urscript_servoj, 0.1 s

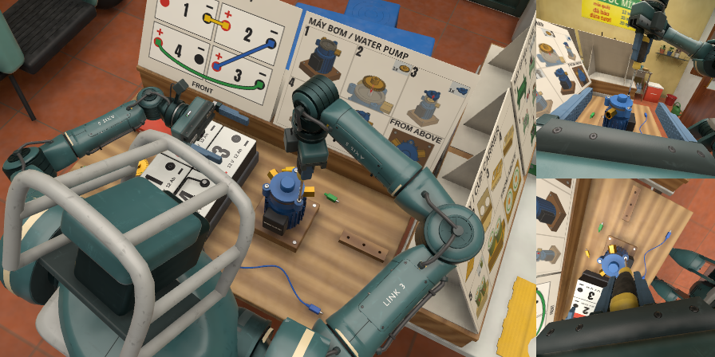R joints 106 24 -87 95 -75 98 -53, 437 -62 314, 1 -1 -100, -81 -59 0, 29. L joints 38 50 -43 92 -32 63 -86, 466 128 244, 0 -100 0, -100 0 0, 110. Torso joints 357. Base. Camera -98 -231 1163, 48 22 -85, 47 -88 3
servoj([1.8503, 0.4222, -1.5158, 1.6638, -1.3085, 1.7158, -0.9301]) # right
rq_move(188) # right
servoj([0.6683, 0.8750, -0.7499, 1.5971, -0.5562, 1.0948, -1.5061]) # left
rq_move(0) # left
set_torso([0.357])
set_base([0.000, 0.000, 0.0000])

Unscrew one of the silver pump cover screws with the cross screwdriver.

servoj([1.8267, 0.4269, -1.4967, 1.6740, -1.3277, 1.7234, -1.1674]) # right
rq_move(255) # right
servoj([0.6697, 0.8736, -0.7505, 1.5944, -0.5564, 1.0961, -1.5055]) # left
